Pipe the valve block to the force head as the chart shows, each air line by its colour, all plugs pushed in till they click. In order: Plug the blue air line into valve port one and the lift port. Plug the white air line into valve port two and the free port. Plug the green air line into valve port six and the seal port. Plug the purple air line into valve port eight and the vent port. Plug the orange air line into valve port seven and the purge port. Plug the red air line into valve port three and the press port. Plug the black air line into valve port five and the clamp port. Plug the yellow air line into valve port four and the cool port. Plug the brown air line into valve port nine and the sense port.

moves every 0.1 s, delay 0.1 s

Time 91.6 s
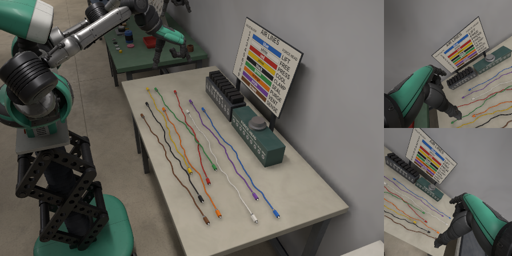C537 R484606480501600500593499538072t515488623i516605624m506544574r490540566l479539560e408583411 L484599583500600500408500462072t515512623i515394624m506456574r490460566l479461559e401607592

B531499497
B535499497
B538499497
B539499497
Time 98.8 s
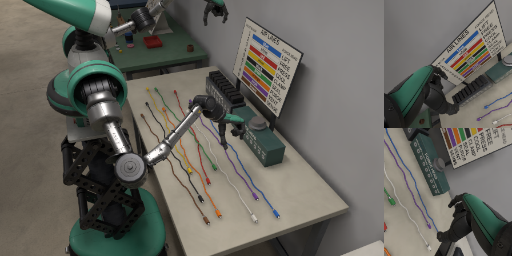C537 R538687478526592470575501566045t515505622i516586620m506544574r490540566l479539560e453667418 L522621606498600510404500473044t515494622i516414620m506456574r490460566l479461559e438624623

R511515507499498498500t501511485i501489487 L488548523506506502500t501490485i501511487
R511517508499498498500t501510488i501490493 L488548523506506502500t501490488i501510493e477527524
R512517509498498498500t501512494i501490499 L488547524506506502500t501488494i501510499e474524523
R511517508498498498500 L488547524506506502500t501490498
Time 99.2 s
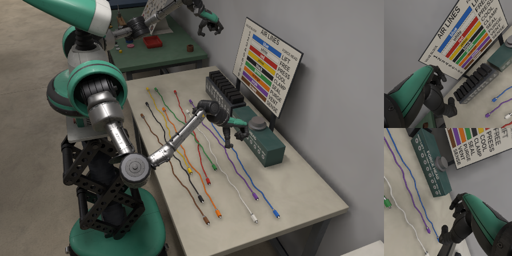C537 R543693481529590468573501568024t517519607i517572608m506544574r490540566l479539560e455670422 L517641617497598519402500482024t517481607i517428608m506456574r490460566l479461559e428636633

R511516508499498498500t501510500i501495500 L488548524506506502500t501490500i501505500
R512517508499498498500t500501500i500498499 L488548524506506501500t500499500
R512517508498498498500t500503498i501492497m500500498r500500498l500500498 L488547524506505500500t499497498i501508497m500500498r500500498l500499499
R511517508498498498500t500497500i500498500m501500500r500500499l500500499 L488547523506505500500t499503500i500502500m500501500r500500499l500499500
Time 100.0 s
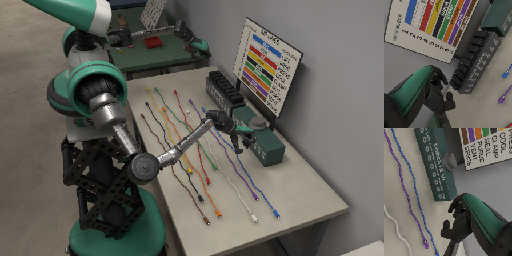C537 R554708489536587465569500572005t518531605i519560605m506544573r490540565l479539559e459677431 L507681637499592538400500499006t518469605i519440605m506457573r490460565l479461559e404652644

R510515507499498498500i499505502m500500501r500500501 L488548524506506500500t500502501i499495502m500500501r500500501l500500501
R509513506499498498500 L488548523507505499500
R507511505499498499500 L488547523507505499500
R506509505499499499500 L488545522506505499500
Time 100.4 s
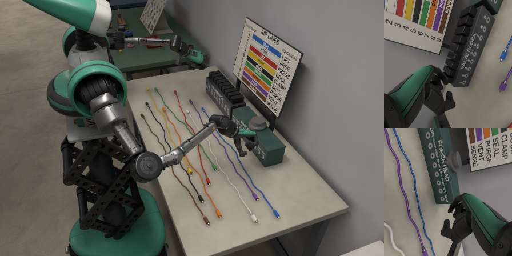C537 R558713491538586465567500574010t517529606i518564607m506544574r490540566l478539560e460679435 L502702647503588547400500507010t518471606i518435607m506457574r490460566l478461560e394655645

R505507504499499499500 L489541521505505499500
R504505503 L492532516504504499500
R503504502 L495521510503503499500
L497510505
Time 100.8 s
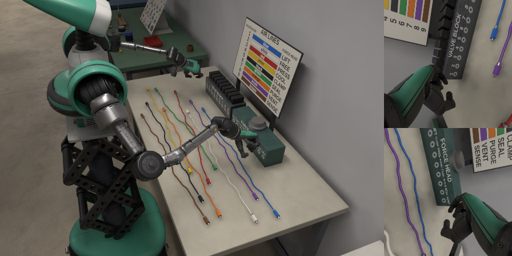C537 R560716493539585465567500575010t517529606i518565607m506544574r490540566l478539560e461680437 L499715655507585552401500512010t518471606i518435607m506457574r490460566l478461560e390658645

hold
hold
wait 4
L501499500
hold
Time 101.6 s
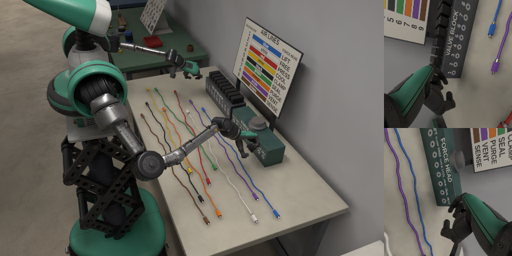C537 R560716493539585465567500575010t517529606i518565607m506544574r490540566l478539560e461680437 L499716655507585552401500513010t518471606i518435607m506457574r490460566l478461560e389658645

hold
hold
L500499500
Le498511495
Le496521491
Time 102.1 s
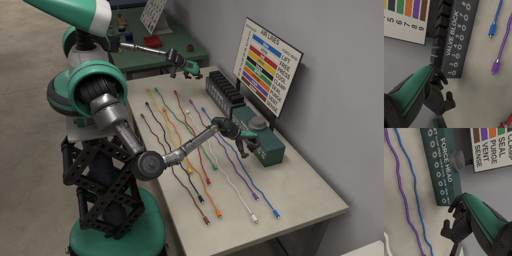C537 R560716493539585465567500575010t517529606i518565607m506544574r490540566l478539560e461680437 L499715655507585552401500513010t518471606i518435607m506457574r490460566l478461560e389659644

Le496525489
L500500500501500500500e497525488
Le498525485
L501499500e499526483
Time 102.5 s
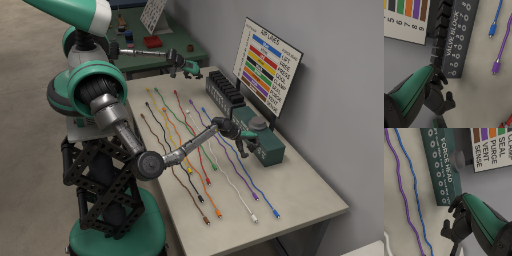C537 R560716493539585465567500575010t517529606i518565607m506544574r490540566l478539560e461680437 L499716655507585552401500513010t518471606i518435607m506457574r490460566l478461560e388670639

Le500527480
L500500500e501529478
Le503528475
L500500500e504525477
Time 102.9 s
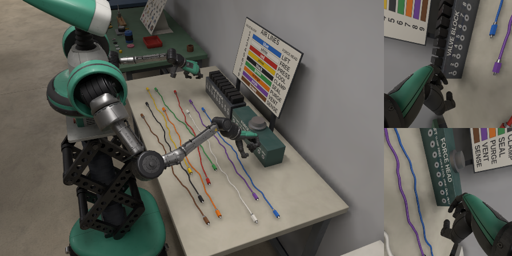C537 R560716493539585465567500575010t517529606i518565607m506544574r490540566l478539560e461680437 L499716655507585552401500513010t518471606i518435607m506457574r490460566l478461560e389681630

L500499500e503514486
Le501505495
hold
hold
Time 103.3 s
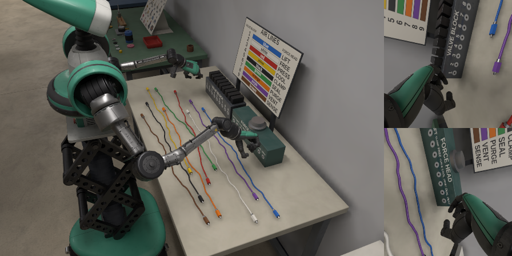C537 R560716493539585465567500575010t517529606i518565607m506544574r490540566l478539560e461680437 L499716655507585552401500513010t518471606i518435607m506457574r490460566l478461560e389685627

hold
R502502491500502500500 L502502493500498500500
R506505481500504500500 L505505484500495500500
R509508468501507500500 L508508474499492500500
R512510460501510500500 L509510467499490500500
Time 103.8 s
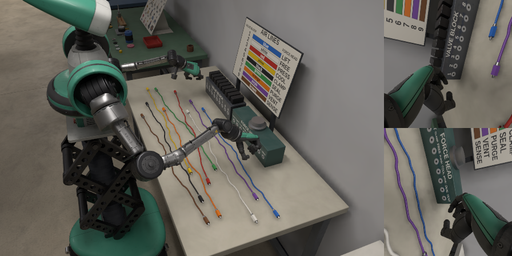C537 R561717488538585463569500572010t517529606i518565607m506544574r490540566l478539560e460679435 L500718651504585552400500508010t518471606i518435607m506457574r490460566l478461560e392688623

R513512455501511501500 L510513461499489500500
R514512453501512500500 L511514459499488499500
R514511452500512500500 L512514458499487500500
R513512452500512500500 L512514458499487500500
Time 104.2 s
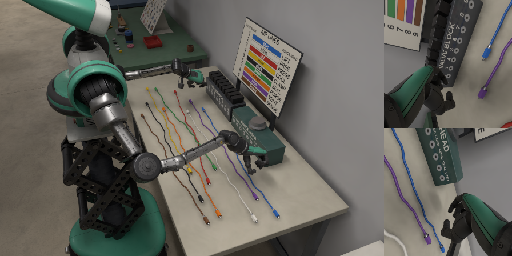C537 R567722468531586459580500560010t517529606i518565607m506544574r490540566l478539560e459678432 L504723635496586551400500492010t518471606i518435607m506457574r490460566l478461560e400694611

R514512452501512500500 L512514457499488500500
R514512453500512500500 L512515458500488500500
R513510456500511500500 L511514462500489500500e522498480
R511510461500510500500 L509511467500490500500e521493492
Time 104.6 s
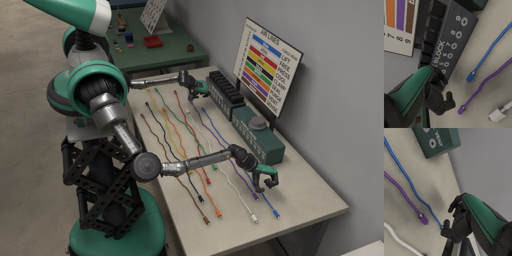C537 R573728448523587455589500545010t517529606i518565607m506544574r490540566l478539560e461677433 L509730617487587548403500474010t518471606i518435607m506457574r490460566l478461560e410695599

R508507471500507500500 L506508476500493500500e517492499
R505505481499505500500 L504506483500495500500e513493501
R503501490 L502503492
hold
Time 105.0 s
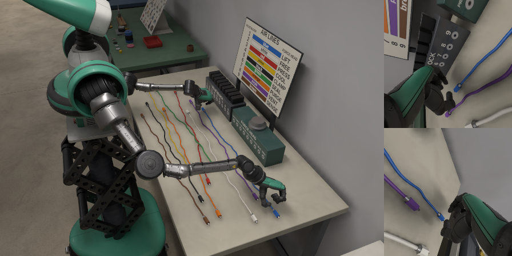C537 R576731437518587453593500536010t517529606i518565607m506544574r490540566l478539560e463676434 L512733608483586547407501465010t518471606i518435607m506457574r490460566l478461560e415692599

hold
hold
hold
hold
R500503501497500498500 L501504499503500501500t500498500i500502500
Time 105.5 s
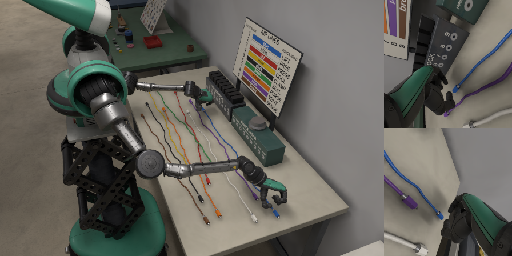C537 R576731437518586453593500536010t517529606i518565607m506544574r490540566l478539560e463676434 L512733608483586547406500465010t518471606i518435607m506457574r490460566l478461560e415692599

R501506503494500497500t500502499i500498499m500500499r500500499l500500499 L502507498507500503500i500503499m500500499l501500499
R502510505490500496500t500501500i500499500m499500500r500499500l501500500 L503510497511501504500i500502500m500499500l501500500
R503511505488500496500t500502500i500498500m500500499r500500499l500500499 L504512497512501505500t500497499i500503499m500500499r500500499l500500499
R501513506490499496500t500500501i500500501m500500501r500500501l501500500 L503515497510501504500t500493498i501506498m500500497r500500497l500500497
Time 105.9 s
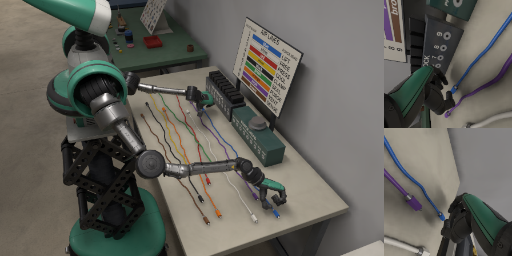C537 R577734438522579443593500536009t517530606i518564607m506543574r490540566l479539559e463679438 L513737607478578558406500465007t518469606i518437607m506456574r490460566l479461560e419691596

R501514504493499497500 L503514499506501502500t500501500i500501500m500500501r499500500l500501500
R500514502496500498500l500500501 L502513500t500502501i500498501r500500501l500500501
R500512501 L502510500501500500500m500500502
R499508500 L501506500
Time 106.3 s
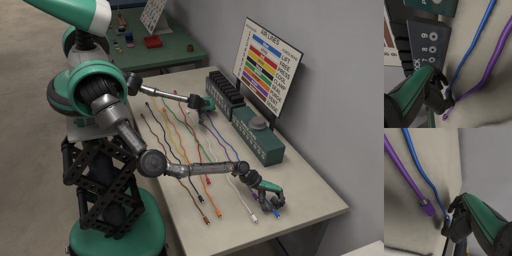C537 R577740439524574438593499536009t517530607i518564608m506543574r490540566l479539560e463681442 L514742607477574563406500466007t518469606i518438607m506456574r490460566l478461559e421691593

hold
hold
Li499500501
hold
Rt501500500 Lt501500501
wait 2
R501501500t500505500i500495500 L499501502t501495500i501505500
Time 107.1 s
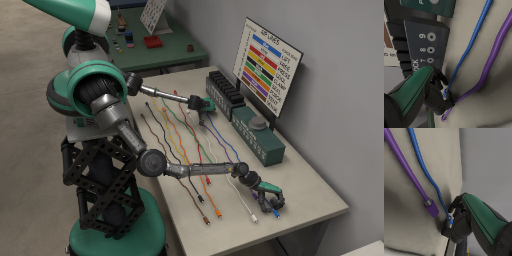C537 R577740439525574438593499536009t517530606i518564608m506543575r490540566l478539560e463682442 L514742607477574563406500466007t517469606i518438608m506457574r490460566l478461560e422690593

R501501499 L498501503
Li501505500
Ri500495500 Li500505500
Li500505500
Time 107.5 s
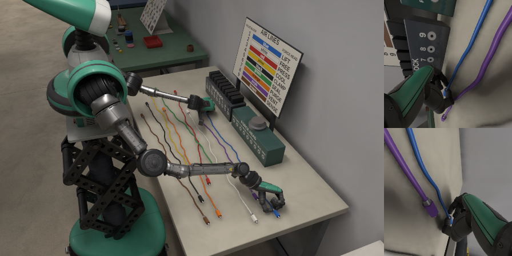C537 R578740439525574438593499536002t517535606i518559608m506543575r490540566l478539560e463681442 L513742607477574563406500466000t518465607i519443608m506457574r490460566l478461560e421691593

Rt500501500i500495500 L499502501t500503500i500501500
Rt500502500i500495500 Lt501498498i501504498m500500499r500500499l501500499
Rt500499499i500499499 Lt501494496i502507496m500500497r500500497l501500497
Rt501502498i501497498m500500498r500500498l501500498 Lt501491496i502508496
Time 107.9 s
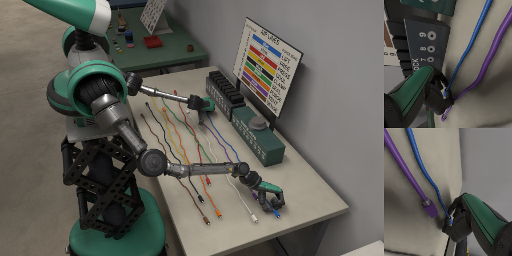C537 R578740439525574438593499536000t517535607i518556608m506543575r490540566l478539560e463681442 L513742608477574563406500466000t518465606i519444608m506457573r490460565l479461558e421691593

Rt501506496i501494496m500500497r500500497l501500497 Li501508496m500500497r500500497l501500497
Rt501507496m500500497 Lm500500497r500500497l501500498
R500499501t501508497i501492497m500500497r500500497l501500497 L499500500m500500497l500500498
R499490503m500500497r500500497 L500491499m500500497r500500497l500500498
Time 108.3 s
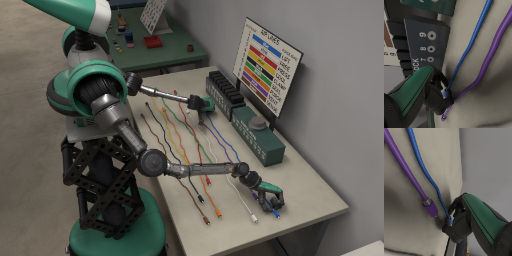C537 R578740439525574438593499536000t518535606i519556607m506544571r490540563l479539557e463681442 L513742607477574563406500466000t518465606i519444608m506457569r490460561l479461555e421691593

R498480508500500499500t501507497i501493497m500500497r500500497l500500498 L500481500t501493496m500500497l500500498
R494476520500498499500t501504498i501496498m500500497r500500497l500500498 L496477511500502500500t500495498i501505498m500500497r500499497l500499498
R488481533501496500500t500504498m500500497r500500497l500500498 L490480525499504500500t500496498m500500497l500499498
R484487544501495500500t500505498i501495498m500500497l500501498 L485487539499506500500m500499498
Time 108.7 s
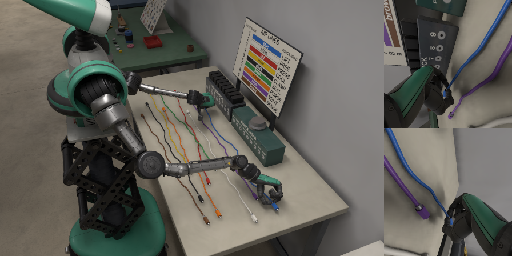C537 R576733444527574438593498538000t518535607i519556608m506544568r490540560l479539554e462681439 L512735610478574563405500468000t518465606i519445608m507457566r490460558l479460553e420691596

R482492550500494500500t500506497i501495497m500500497r500501498l500501498 L483492547499507500500r499498499l500499499e471499538
R481495553500494501500i501494497 L481495550499507500500m500499500l500499500e470496539
R481495553501494501500t501507497i501493496m500501498r499501498l500501499 L482494550499507500500
R481495553501493501500r499501499l500501499 L482495548499509500500
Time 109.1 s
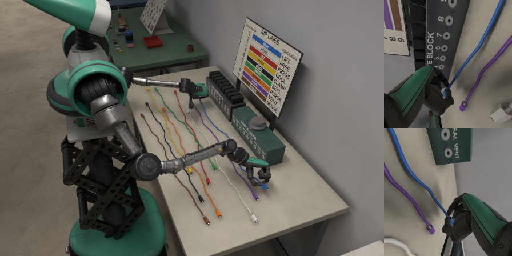C537 R567729468532575442588498547000t517535606i519556608m506544564r490541558l479540552e457686441 L505731632486576564402500478000t517465606i519445608m507455564r490458557l478459552e405690614

R481495552501492501500t501504498i501496498 L483495546499511501500
R480495553501491501500r500502500 L486495537499514501500t501495498
R481496552501488501500m500500501 L489496528499517501500t501494498i501506497
R482497550501484501500r500501500l500500501 L493497518499518500500t501493497i501507496m500500499l500500499
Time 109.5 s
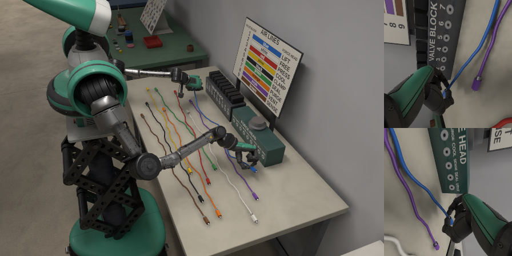C537 R559727490539576448581499558000t518535606i519556608m506545564r490542557l478541551e456689446 L499729648497576565400498498000t518465606i519445609m507455564r490458557l478459552e393684626

R483497546501482501500t500505498i500495497e502499500 L495498512499518501500r500499499
R485498541501481501500 L497498508498518501500t501491496i502508495
R488499535501481501500 L498499506498518501500t501491495i502509494
R488500532501481502500t501506497i501494497m500500499l501500499 L498499504499518501500r500500499
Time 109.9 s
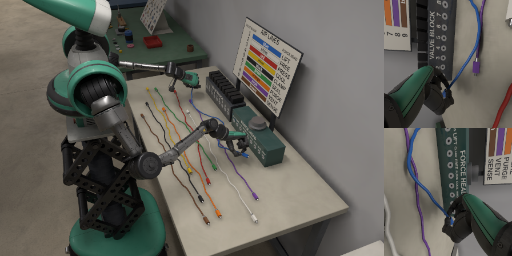C537 R553726508551576460563499578000t517535607i519556608m506545564r490543557l478541552e457688446 L498728652513577562403497525000t518465607i519445609m507455563r490457556l478459551e386677634

R489499531501481502500t501507497r500500499 L498499502499518501500t501491495
R489498531501480501500t501508496i501493496 L499499501499518501500m500499499
R489499531501480501500t501509496i501492495 L500499500499518501500
R489499530501481502500i502491494r500501499 L500499500499518501500
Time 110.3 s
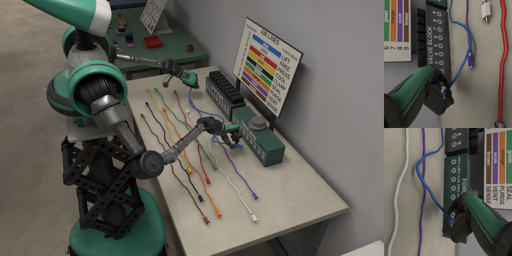C537 R548726522559577476538500592000t517535607i518556609m506545563r490542556l479541551e459686445 L499728652528578556413496549000t518465607i519445609m507455563r490457556l478459551e384669640

R489499530501481502500t502509495m500501499l500501500 L500499500499518501500
R489499531501480502500i502491495 L500500500499518502500
R489499531501480502500 L500499500499518502500
R489499531501481502500 L501499500500518502500
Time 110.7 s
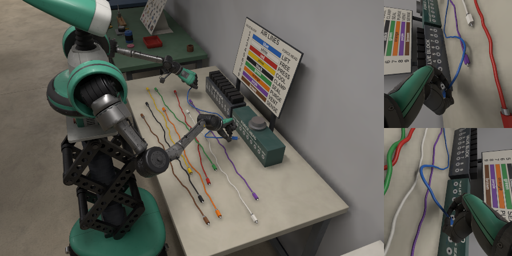C537 R544726534561579491515500599000t517535607i519555608m506545563r490543556l478542551e463684445 L499728652538579548426495567000t518465607i519445609m507454562r490457556l478459551e384664643

R489499530501481501500 L501500500500518501500
R490500531500480502500 L502501499499518502500t500493497i501507496l500499500
R491501530500480503500 L503502500499518502500t500494497i501506497
R495505528500482504500 L507505500499517503500t500495498i501505498m500501501l501500500
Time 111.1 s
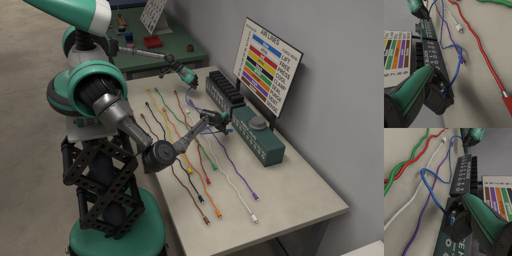C537 R539726549559580510483500599000t518535607i519555609m506546563r490543556l478542551e471679451 L500728651548581535449493586000t518465607i519445609m507454562r490457556l478458551e389664642

R500509525499484505500 L509508501499515504500i501505497r500500501l501501501
R504510519499488505500 L510509502499511504500m500501502
R505509512500492504500 L508508502499507503500
R502505505500496503500 L504505500499503502500
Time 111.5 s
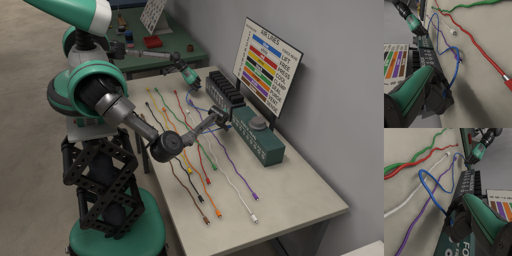C537 R540730558552584518466500594000t517535607i519555609m506546563r490543556l478542551e475678461 L504732651549584525464493593000t518465607i519445609m507456564r490457557l478459552e398667639

Rt501508496i501492495
Rt500506498i500495497
Rt500505498m500499501
Rr500499501l500499501
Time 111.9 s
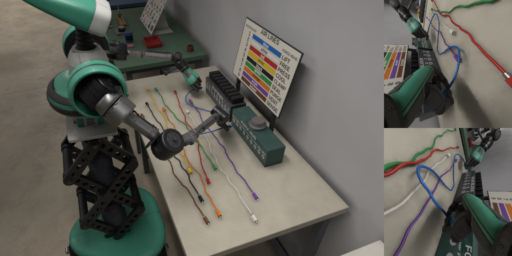C537 R540730558550584519465500594000t517535607i519555609m506545563r490543556l478542551e476678462 L504733651548584524465493593000t518465607i519445609m507456564r490457557l478459552e399667638

Rm500499502
R500500500
R500500500 L500499500
L501499500
R504499502500500499500 L505499501500502500500
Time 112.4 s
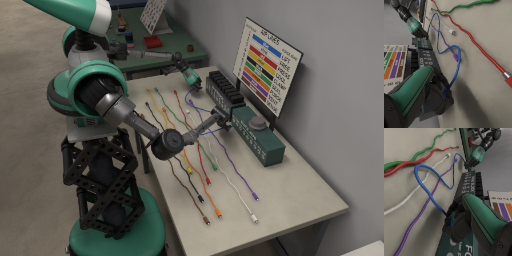C537 R540731558550584519465500594000t517535607i519555609m506544564r490542557l478541552e476678462 L504733651548584524465493593000t518465607i519445609m507456564r490457557l478459552e400667638

R509498503 L509498501500503501500
R512498504 L512498502500503501500
R512498504 L513498502500503501500
R510499504500501499500 L511499503
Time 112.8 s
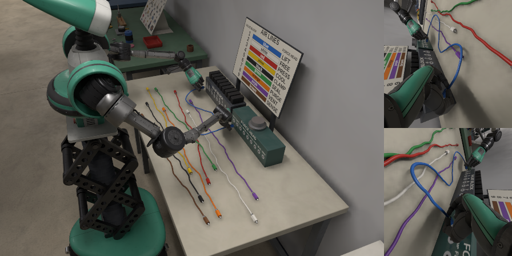C537 R544730560551584519465500594000t517535607i519555609m506544564r490542557l478541552e477677465 L509732652548585522469493595000t518465607i519445609m507456564r490457557l478459552e407667636

R508499504 L508499503
R507498502 L507498504501500500500
R507498501 L507498504
R507499501t501506497l501500500 L506498503t500494497i501506497
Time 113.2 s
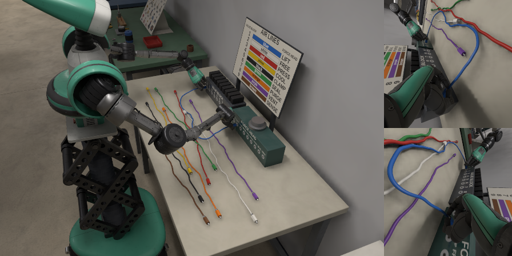C537 R547729561552584518466501594000t517535607i519556609m506544565r490542557l478541552e478676468 L511732653548585522470493595000t518465607i519445608m507456564r490457557l478459552e412666634

R505500501i501494497m500501499 Lt500493496i502507496m500499499
Rt500508496i501493496r500501499 Lt500492496i502508495r500500499l500499499
Ri502492496l500501499 Lt500491496i502509495
Rt501509495i502491495m500500499 L503500501i501510495m500500499
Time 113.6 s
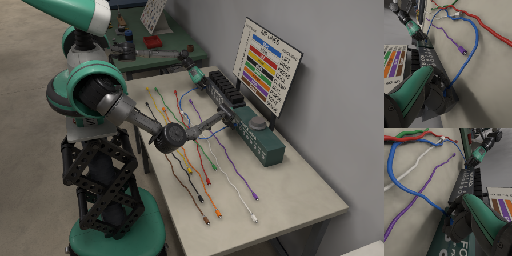C537 R547730561552584519465501594000t518535607i519556608m506545564r490543557l478541552e478676469 L512732654548585522470493595000t519465606i520445608m507455564r490457556l478458551e412666634

Rt501510495
hold
hold
R505500501 L504500501500500499500
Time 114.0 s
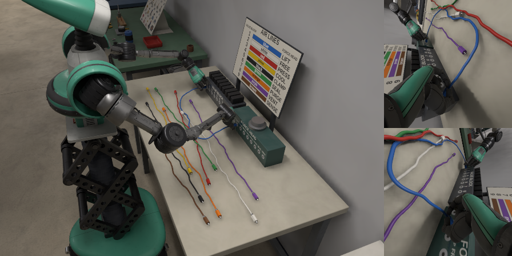C537 R547729561552583519466501594000t518535606i520555608m506545563r490543556l478542551e478676469 L512732654548585522470493595000t519465606i521445609m507455563r490457556l478458551e412666634

R507500501 L506500502
R510499502501500499500 L509500503501500498500
R513499502 L511499505501500497500
R515500502 L512499506
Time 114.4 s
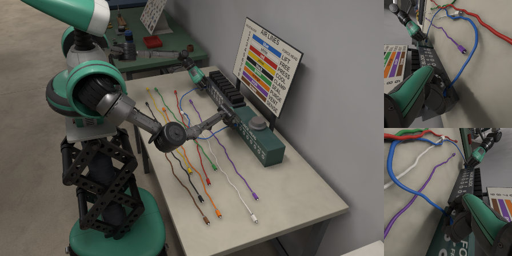C537 R548729561552583519465500594000t519535606i520555608m506545563r490543556l478542551e478676470 L512732654550584522470493595000t519465606i521445608m507455563r490457556l478458551e413667633

R515500502 L513498506501499498500
hold
L512498505
R509499500 L509499503
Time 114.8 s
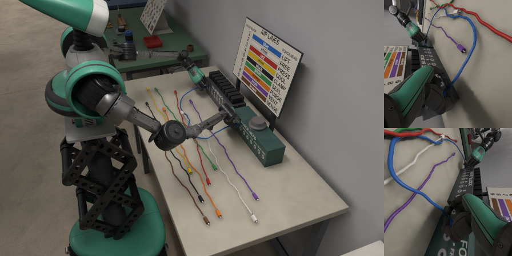C537 R549730562552583519465500594000t519535606i520556608m506545563r490543556l478542551e478676472 L512732654551583522470492595000t519465606i521445608m507455563r490457556l478458551e414667632

R505500499 L506499501
R501501499 L503500499
R497501498 L500500498
L500500498e497498503
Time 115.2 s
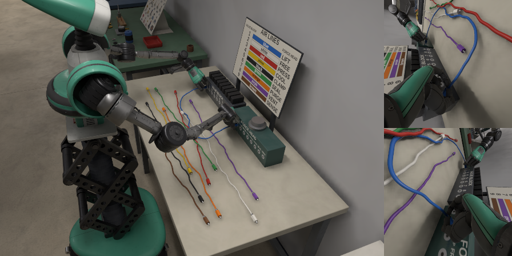C537 R548730561553583519465500594000t519535607i519556609m506545563r490543556l478542551e478676469 L512732654551583523470492595000t519465606i521445609m507455563r490457556l478458551e410667634

R498501499500500500500t500508496i501492495 Le500497502
Rt500507497i501492496
Rt500506497i500493496
Rt501507497
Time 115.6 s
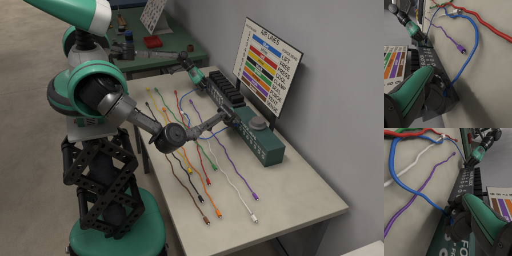C537 R548730561553583519466500594000t517535607i519555609m506545563r490543556l478542551e478676469 L512732653551583523469492595000t519465607i521445609m507455563r490457556l478458551e410667635

Rt501508496i501492495
Rt501506497i501494496
Rt501505498i501495497
Rm500500501l501499501
Rr500499501 L502499501
L505499503
Rt501506497 L508498505
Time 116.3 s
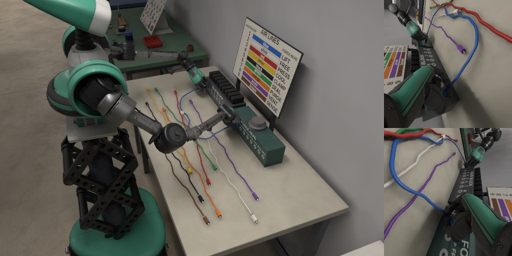C537 R548730561553583519465500594000t517535607i518555609m506545564r490542557l479541552e478676469 L512732654551583523469492595000t519465607i521445609m507455563r490457556l478458551e411667634

Rt501507497i501493496r499500499 L511497507500500499500
Rt501508496r499501499l500501499 L513497508
Rt501505497i501495497m500500499 L513497508
Rm500499500 L513497508
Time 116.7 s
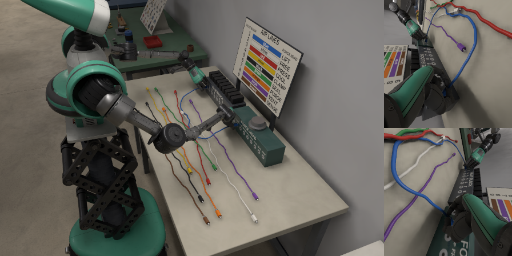C537 R547730561553583520465500594000t517536607i518555609m506545564r490543556l478542551e478676469 L513732654551583522470493595000t520464605i521444608m507455563r490457556l478458551e415666632

R502501501l500499501 L511497507
Rt501506497i501494496l500499500 L506498504
Rt501507497i501493496m500501500 L500499500
Rt501505498i501495498 L500499499
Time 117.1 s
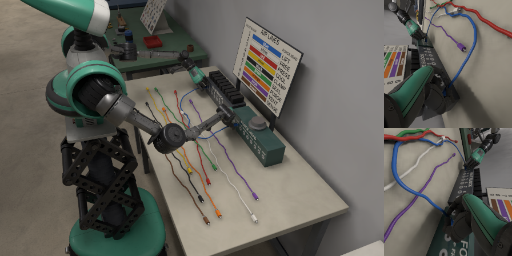C537 R547730561553583519465500594000t517536607i519555608m507544564r490543556l478541551e478676469 L513732654552583523470493595000t520464606i521444608m507455563r490457556l478458551e413667633

Rt501506497i501494497
Rt501507497
Rt501508496i502493496
Ri502492495m500500499l500501500
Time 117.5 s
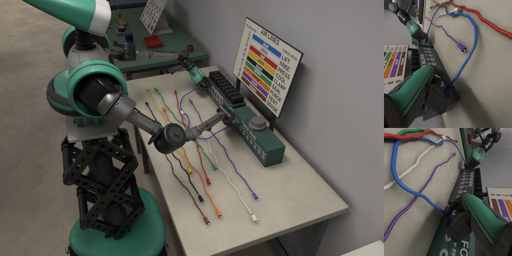C537 R547730561553583519465500594000t518536607i519555609m507545563r490543556l478541551e478677468 L513732654551583523470493595000t519464606i521445609m507455563r490457556l478458551e412667634

Rt501509496i502491495
Rt500509495
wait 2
R500499500t499505497i499495496m500499503r500499501l501500501 L500499500t499495497i499506496m500501502r500501502l500501501
Rt499498500i498503498m500498507r501498506l501498505 L500498500t498502500i498498498m500501506r500503504l501502505
